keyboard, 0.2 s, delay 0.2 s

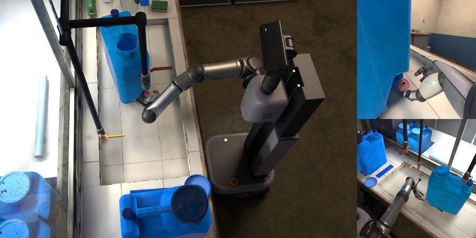R -82 1555 947, -40 69 60, 75 -13 65, 29, tips 12 11 104, 13 67 106, 5 36 62, -8 34 55. Camera 1566, 4 89 46, 100 -4 0

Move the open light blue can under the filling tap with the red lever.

> f1 q1
